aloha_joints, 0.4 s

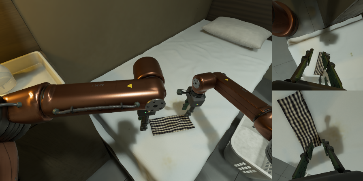R joints 114 59 -95 54 -72 77 -78, 862 -285 589, 5 1 -100, 99 9 5, 38. L joints 138 46 -83 99 116 -90 2, 678 -14 779, 0 2 -100, 98 17 0, 38. Torso joints 30. Camera 404 2 1294, 66 2 -75, 3 -100 0
[2.408, 0.808, -1.440, 1.722, 2.019, -1.578, 0.029, 0.27, 1.990, 1.034, -1.666, 0.941, -1.265, 1.343, -1.356, 0.27, 0.030]

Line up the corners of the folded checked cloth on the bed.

[2.407, 0.808, -1.441, 1.722, 2.018, -1.577, 0.029, 0.27, 2.068, 1.002, -1.687, 1.052, -1.259, 1.381, -0.733, 0.27, 0.030]
